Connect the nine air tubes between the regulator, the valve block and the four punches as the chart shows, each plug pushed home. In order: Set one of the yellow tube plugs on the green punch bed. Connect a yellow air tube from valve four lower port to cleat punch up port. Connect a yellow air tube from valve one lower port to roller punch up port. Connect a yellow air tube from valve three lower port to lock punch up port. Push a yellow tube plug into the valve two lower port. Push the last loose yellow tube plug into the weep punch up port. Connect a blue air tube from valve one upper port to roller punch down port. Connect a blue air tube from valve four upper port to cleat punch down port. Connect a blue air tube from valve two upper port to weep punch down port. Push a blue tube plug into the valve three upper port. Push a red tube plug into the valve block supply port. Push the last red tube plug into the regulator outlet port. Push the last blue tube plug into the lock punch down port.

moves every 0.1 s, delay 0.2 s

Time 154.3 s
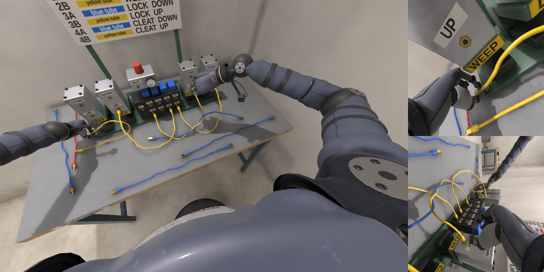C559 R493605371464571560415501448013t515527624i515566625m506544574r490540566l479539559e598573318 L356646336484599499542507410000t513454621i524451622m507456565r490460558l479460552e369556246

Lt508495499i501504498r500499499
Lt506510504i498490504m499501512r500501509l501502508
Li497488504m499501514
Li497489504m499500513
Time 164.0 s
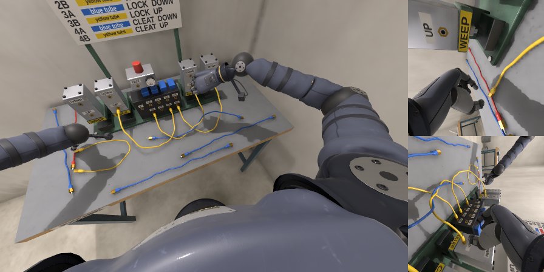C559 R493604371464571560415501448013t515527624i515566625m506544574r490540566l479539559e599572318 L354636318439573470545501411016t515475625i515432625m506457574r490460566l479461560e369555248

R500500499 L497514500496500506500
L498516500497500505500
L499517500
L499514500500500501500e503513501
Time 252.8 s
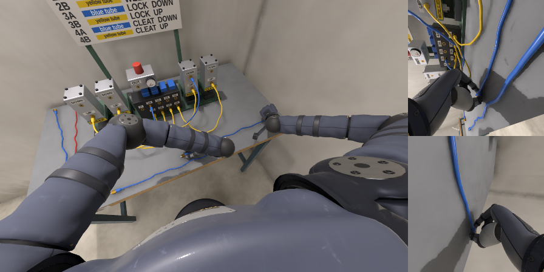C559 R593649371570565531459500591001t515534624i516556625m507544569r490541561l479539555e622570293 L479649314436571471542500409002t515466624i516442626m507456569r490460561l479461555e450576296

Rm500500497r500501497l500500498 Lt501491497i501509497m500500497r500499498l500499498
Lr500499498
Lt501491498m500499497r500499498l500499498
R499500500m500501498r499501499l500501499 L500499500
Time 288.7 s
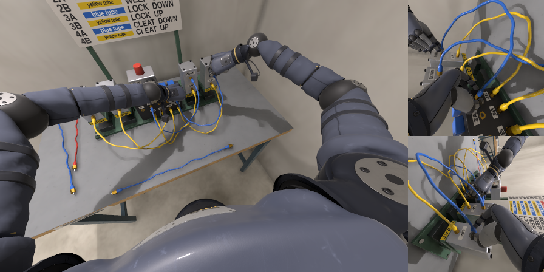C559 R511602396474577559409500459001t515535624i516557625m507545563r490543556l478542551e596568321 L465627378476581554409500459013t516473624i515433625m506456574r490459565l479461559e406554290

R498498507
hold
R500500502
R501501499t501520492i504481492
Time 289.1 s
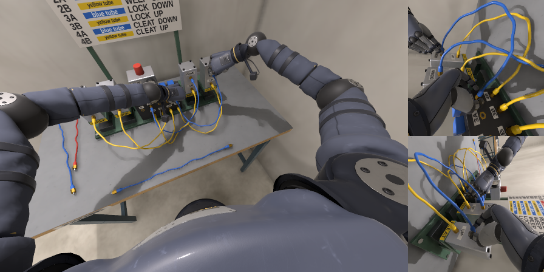C558 R510602398474577558409500459001t520536624i516557625m507545563r490543556l478542551e594569323 L465627379476581554409500459013t516473624i515433625m506456574r490459565l479461559e406554290

hold
Ri502480491
Rt500521492i498479490
hold
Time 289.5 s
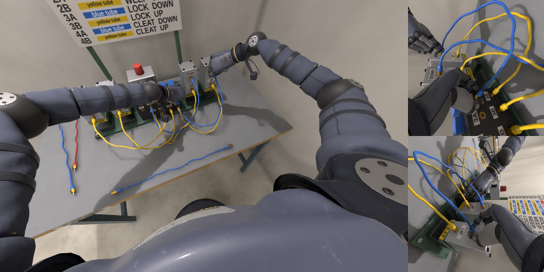C559 R511602398474577559409500460001t521535624i522557625m507545563r490543556l478542551e595569322 L465627378476581554409500459013t516473624i515433625m506456574r490459565l479461559e406554290

Rt501517494i499482492
Rt501507498i499493497
R500499498t501499500i501501500
Rt501498500i502502500
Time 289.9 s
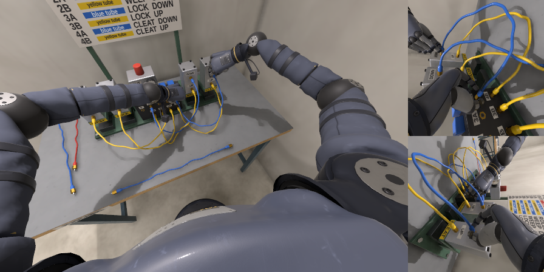C559 R511602398474577559409500460001t520535624i521557625m507545563r490543556l478542551e595569322 L465627379476581554409500459013t516473624i515433625m506456574r490459565l479461559e406554290

Rt501497500i501503500
Rt500497500i501504500
Rt498495500i499506500m500499505r500500503l501498502
Rt496496500i497505500m500499506r500498506l501498505
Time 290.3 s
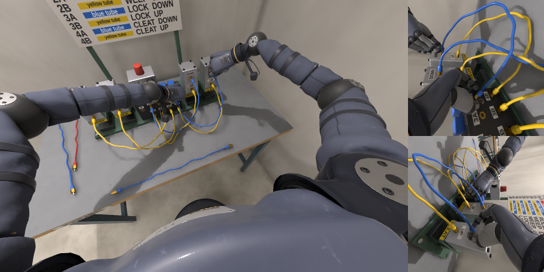C559 R511602397474577559409500459005t520532624i519560625m507545563r490543556l478542551e595569322 L465627379476581554409500459013t516473624i515433625m506456574r490459565l479461559e406554290

R501498499t496496500i497505500m500500506r500499504l500499504 L500498498t500501500i500499500
R502493495t497498500i497503500m499500506r500498505l500499503 L502493495
R503487490t498498500m499499505l500500502 L504486491
R505482485m500500502r500498503 L505480486
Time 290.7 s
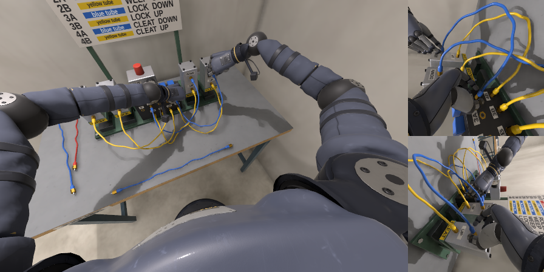C559 R511602397474577559409500459013t517527624i517566625m507544568r490542561l479540555e595568321 L465627378476581554409500459013t516473624i515433625m506456574r490459565l479461559e406554290

R507481482500502500500m500500502r500500502l500500502 L502479482500498501500
R506487479501507499500r500500502e520488488 L498483477500494501500
R505495479501510499500l500500502e521488486 L493488473500491501500
R504500479501512500500 L488492471501489502500
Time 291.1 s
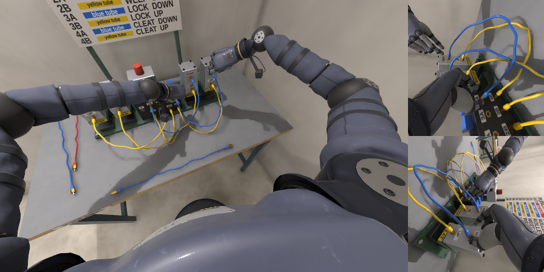C559 R513596392474577559408500460015t516526624i515568625m506544572r490540564l478539557e600566319 L467620374475581554409500458015t515474625i515432625m506456574r490459565l479461559e401551287

R503503479501513500500 L485493471501487503500
R502504479501514499500 L485495470501486502500e487500490
R502503479501514499500 L485496470501486502500
R502503479501514499500 L484496471500486503500
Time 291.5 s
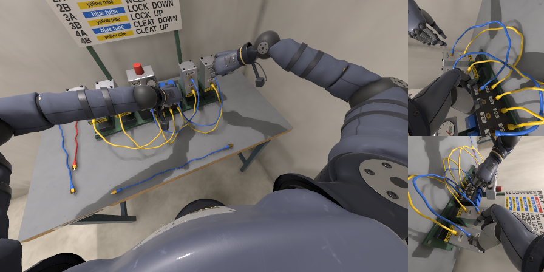C559 R516594382487576564403502478015t515526624i515568625m506544574r490540566l478539559e609561313 L462614360464579550418498443015t515474625i515432625m506456574r490459565l479461559e394552282

R502504480501514499500 L483495472500486503500
R502504480502514500500 L483495471500486502500
R503504480502515500500 L483495470500486502500
R503504479501515499500 L483495470500487503500
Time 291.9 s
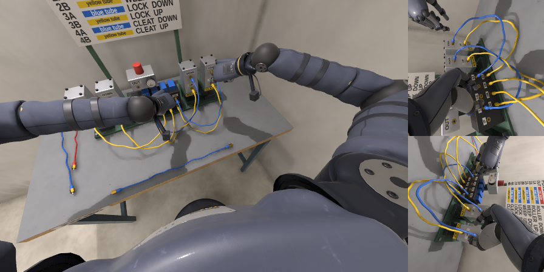C559 R517595373502574567400504499015t515526624i515568625m506544574r490540566l478539559e612560310 L454611347452577542431497427015t515474625i515432625m506456574r490459565l479461559e389551278

R503505479501514499500 L483496470500487503500
R503506479502514499500 L483496471500486503500e498497498
R503507480502515499500 L483498471500486503500e500497500
R503510481501515499500 L484501472500486503500
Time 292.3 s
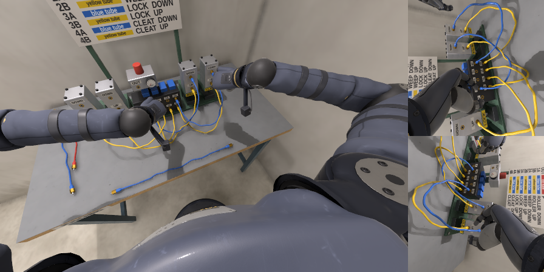C559 R519597364517573567402504520015t515526624i515568625m506544574r490540566l478539559e612563309 L446609334443575533447497415015t515474625i515432625m506456574r490459565l479461559e386552274

R503513481501514499500 L485506472500486503500
R503517480502514499500 L485511471500486503500
R503519480502514499500 L484514470500486503500
R503520481501514499500e482517509 L483517471500486503500
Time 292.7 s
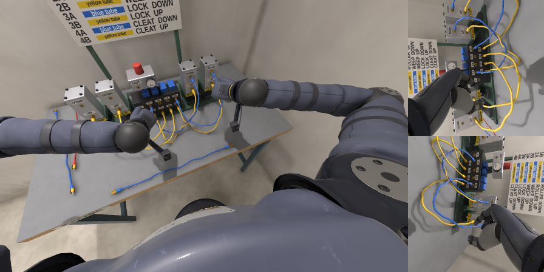C559 R521601356532571563409504541015t515526624i515568625m506544574r490540566l478539559e608567312 L439609321435573521467497406015t515474625i515432625m506456574r490459565l479461559e385552274

R503520482501515499500 L482518471500487503500
R502521481502515499500 L483517470500487502500e500514497
R502522480502514499500 L485517470500486502500e506497507
R502520479501514499500 L485517472500486502500e515477518
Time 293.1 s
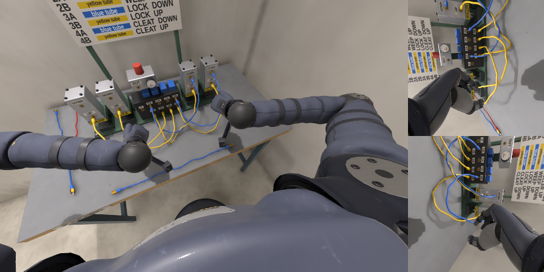C559 R524610347545569556420503560015t515526624i515568625m506544574r490540566l478539559e601576315 L431616307429570507487497401015t515474625i515432625m506456574r490459565l479461559e384560272

R503517482501513499500 L486514477500488503500e518474520
R502512488501509499500 L490509485500492502500e513483513
R500507493501505499500 L494505491500495501500e508492507
R494504494501502500500e492530485 L495504492499496501500e506495505
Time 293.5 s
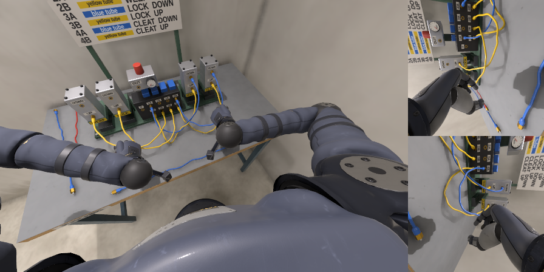C559 R525618338557568547435502576015t515526624i515568625m506544574r490540566l478539559e592586317 L425623294427568494506498400015t515474625i515432625m506456574r490459565l479461559e389554277

R494505494500502500500e493558463 L495504492499496501500e505496505
R504506495500505499500e494560452 L496503492500496500500e504496504
R508506496501505499500e494542460 L496503492500496500500e504496503
R505507495501505499500e492530468 L495504491500496501500e505498504
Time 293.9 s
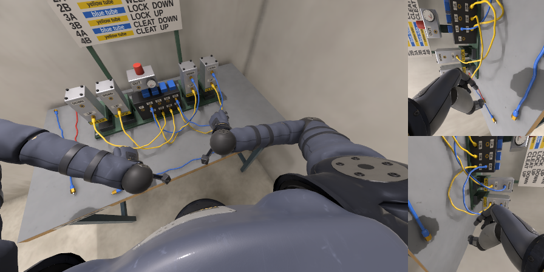C559 R524621335559567544439502579015t515526624i515568625m506544574r490540566l478539559e588600309 L422625290427567489513498401015t515474625i515432625m506456574r490459565l479461559e392552280

R501512490501508499500e484533462 L490508485500493502500e508498507
R501518485501511499500e479535454 L486513477501489502500e511499508
R503519484502512498500e480529456 L485514474501488502500e509503507
R504516485502512499500e484520464 L487512476500489502500e505506504
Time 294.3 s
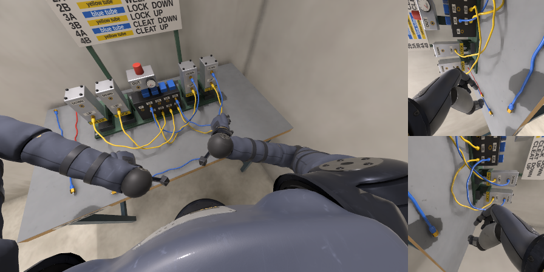C559 R526625332564567539447502585015t515526624i515568625m506544574r490540566l478539559e583617292 L419627285427566483521498402015t515474625i515432625m506456574r490459565l479461559e394550282

R503513488501510499500e488513473 L490510482500491501500e502507501
R502510492501507499500e491509481 L492508487500494501500e499506499
R501505496e496505490 L495504493500496501500e499503499
L498501498
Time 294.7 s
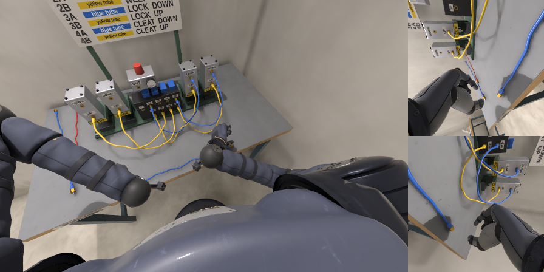C559 R528632325571565528463501593015t515526624i515568625m506544574r490540566l478539559e576627276 L414633275429565473536500407015t515474625i515432625m506456574r490459565l479461559e396552284

R500500500 L500500501500500500500
hold
hold
hold
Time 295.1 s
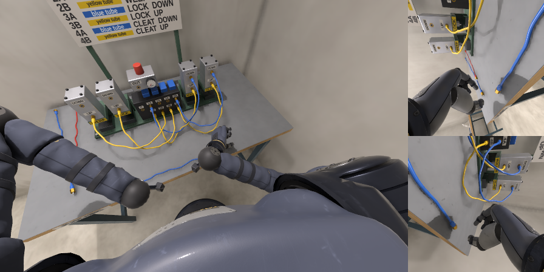C559 R528633324572565526465500594015t515526624i515568625m506544574r490540566l478539559e575628273 L412634273430564470539500408015t515474625i515432625m506456574r490459565l479461559e396553284

R500503500 L500503500
R501507500500499500500e502501490 L500507500
R501510500500498500500e504502485 L500510500
R501513500500497500500e505502485 L501512500
R501515501500496500500e506502483 L501515501
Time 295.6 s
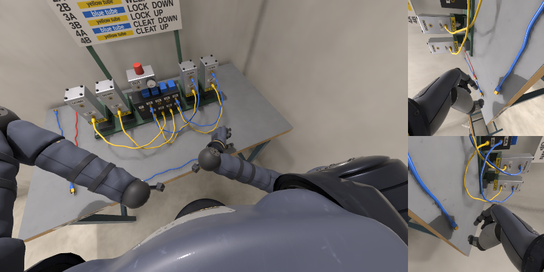C559 R528635324572564527465500594015t515526624i515568625m506544574r490540566l478539559e576628271 L412635273430564470539500408015t515474625i515432625m506456574r490459565l479461559e396554284

R502516502500496500500e506501480 L500516501
R502516502500497500500e504501478 L500517500
R501516501500497500500e502502479 L501517500e500517497
R500516500 L501515500e498516496
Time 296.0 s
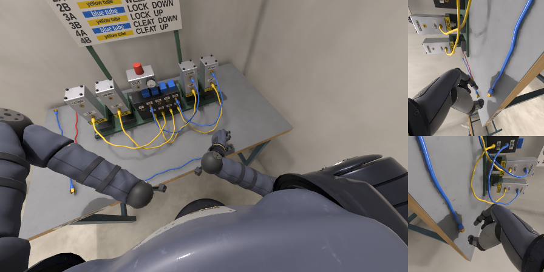C559 R529641325570564530460501592015t515526624i515568625m506544574r490540566l478539559e578629264 L412641274429564470539500408015t515474625i515432625m506456574r490459565l479461559e398559284

R499514499 L500513500e498512496
R500511500 L500510500
R501508500 L500508500
R501505499
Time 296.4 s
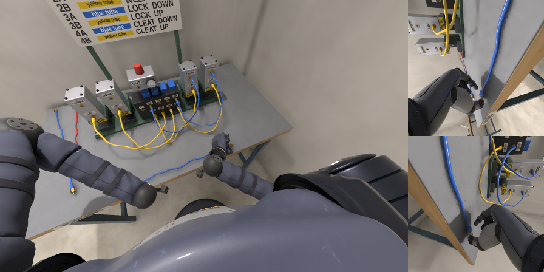C559 R529648325570564532458501591015t515526624i515568625m506544574r490540566l478539559e579629258 L413649274429564470539500408015t515474625i515432625m506456574r490459565l479461559e398566283

hold
hold
hold
Rt500508500i500492500 Lt501491500i500507500
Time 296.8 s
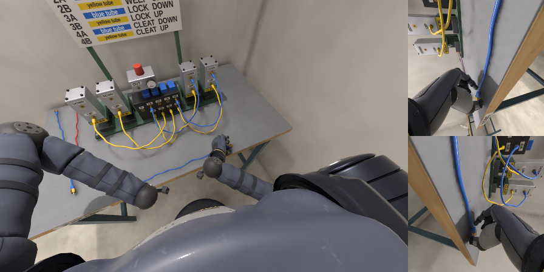C559 R529651325570564532458500591015t515526624i515569625m506544574r490540566l478539559e579629257 L413651274429564470539500408015t514474624i515432625m506456574r490459565l479461559e398568283

Rt501511500i501489500 Lt501496499i500505500
Rt501504499i501494499 Lt502487497i502511497m500500498r500500499l500500499
Rt501512497i502487496m500500498r500500498l501500499 Lt502481494i503519494m500500497r500500497l501500497
Rt502519494i503480493m500500497r500500497l501500497 Lt502480493i503519493m500500497
Rt502521493i503480493m500500497r500500497 Lt502484494m500500497r500500497l501499497
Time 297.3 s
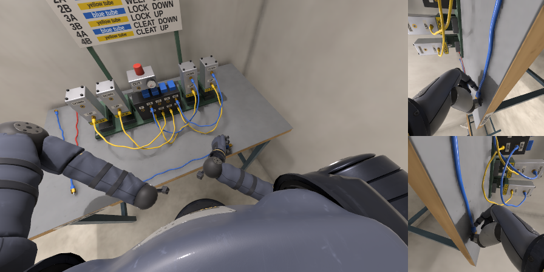C559 R529651325569564532458500591005t515533624i515562626m506544574r490540566l478539559e579629257 L413651274429564470539500408006t515468623i515437625m507456574r490459565l479461559e398568283

R500500500t502517494i503483494m500500497r500500497l501500497 Lt502486495i502514495m500500497r500500497l500500498
Rt502518493i503481492m500500497r500500497 Lt501493498i501508497m500500497l500500498
Rm500500497r500500497l500500498 Lt501495499i501506498m500500497r500500497l500500498
Rm500500497r500500497l500500498 Lt501496499i501505499m500500497l500499498
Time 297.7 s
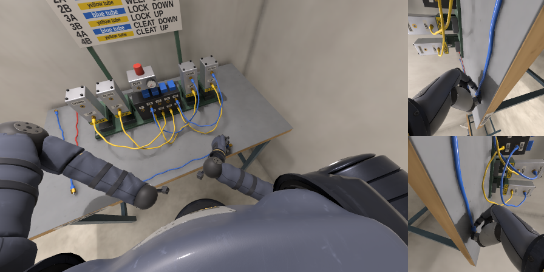C559 R529651325569564532458501591000t515537624i516559625m506544571r490540562l479539556e579629257 L413651274429564470539500408000t515463623i516440624m507456570r490459561l479460555e398568283

Rt501512496i502487496m500500497l500500498 Lm500500497r500499497l500499498
Rt501507498i501492498m500500497r500501497l500501498 Lt501494498i501506498m500500497l500499498
Rm500500497l500501498 Lt501491497i501508497m500500497r500499498
Rt502510497i502490497m500500497 L499501500t501494498i501506498m500499498l500499499
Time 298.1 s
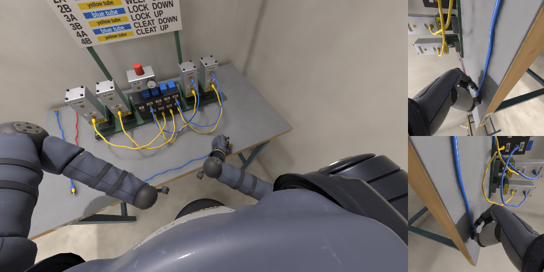C559 R529651325569564532458501591000t515536624i516559625m506544567r490540559l479540553e579629257 L413651274429564470539500408001t515464623i516440624m507456566r490459558l479460553e398568283

Rt501508497i501492497m500501498r500501499l500501499 Lr500499499l500499499
R499498501500499500500t501509497 L500499501t501493498i501507498
R497494501500497500500t501511496i502489496r500502499 L500495504500502500500t501490497i501509497r499499499
R493489501501495500500t501508498i501493498 L500490507500505500500t501493498i501507498e496492500
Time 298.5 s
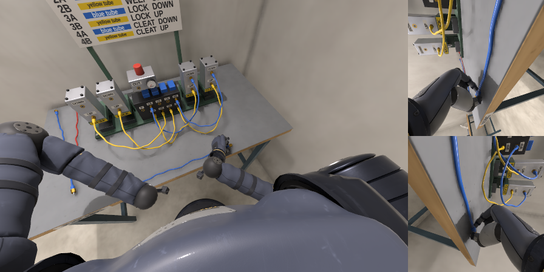C559 R529651325569564532458501591001t515536624i516559625m506545563r490541557l478541551e579629257 L413651274429564470539500408001t515464623i516440624m507455563r490458556l478458551e398568283

R490484501501493500500 L501486510500507500500t501494498i501506498e495489499
R488479502500491500500 L502483512500508500500e495484500
R486476503500490500500i501492497 L502482513500510500500e495483499
R485478503499490500500 L501482514500510500500e493483497
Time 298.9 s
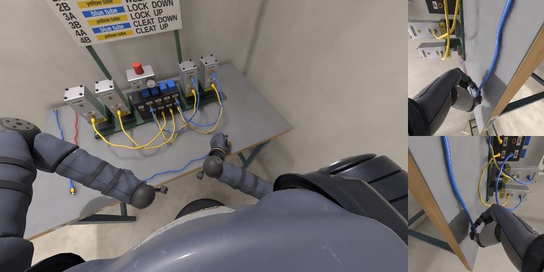C559 R526645326567564537451500587002t515536624i516559625m506545563r490543556l478541551e579629259 L413646277428564475533500406001t515464623i516440624m507455563r489457556l478458551e397563283

R484481503499490501500 L499483514500510500500e490483494
R483484503500490501500 L498485514500511500500e489484492
R481486504500489501500 L497485513500510500500e485484489
R480488503499489501500 L497486513500510499500e484486486
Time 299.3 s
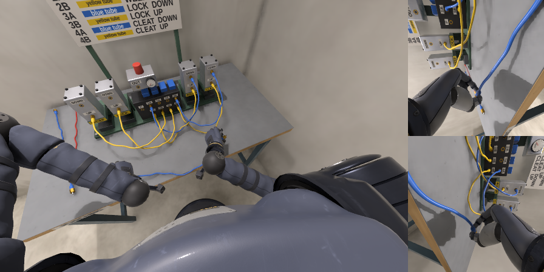C559 R519636327560565546439501579002t515535624i516559625m506545563r490543556l478541551e577629264 L413638283425564486519500402002t515464623i516440624m507455563r489457556l478458551e394556281

R481488504499490501500 L497486513501510499500e483486484
R481489504499490501500 L496487512500511499500t501492498i501507498e482487481
R481490504499490501500e493499512 L496487512500511499500t501494499i501506499e481487479
R481491504499490501500e492502513 L496487512500510499500t501491498i501508498e482487478
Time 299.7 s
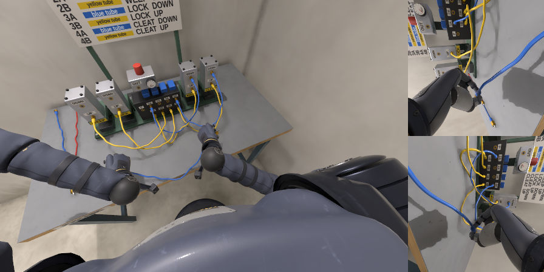C559 R511631329551566555427500568002t515535624i516559625m506545563r490543556l478541551e575629269 L412632290424565498503500400002t515464623i516440624m507455563r489457556l478458551e387550276

R481491504499489501500 L496487512500510500500t501489497i502511497e482489476
R481489505499489501500 L495485513501510500500t501492497i501508497e481488473
R482489504499490501500 L494487512500511499500t501490496i502511496e481490468
R482489504499490501500 L494488512500511499500t502488495i502513495e482490468
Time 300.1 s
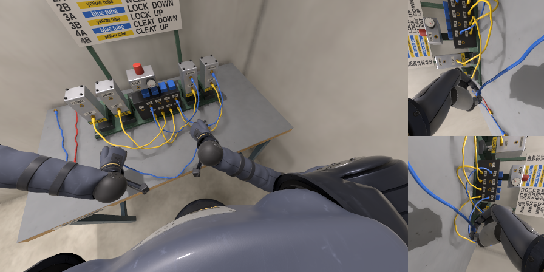C559 R502626331541567562417500555002t515535624i516559625m506545563r490543556l478541551e571628275 L410626296425565510487500401001t515464624i516440625m507455563r489457556l478458551e379544266

R481489506499489501500 L495488512500510499500t502485495i502514495e485491469
R482490507499489501500 L495488513500510499500t502483494i502516494e486494468
R482491506499490501500t501510497 L495488514500510499500i503517493e485497465
R481493506499490501500t501509497i501493498 L494488513500510499500t502482493i503518493e487500464
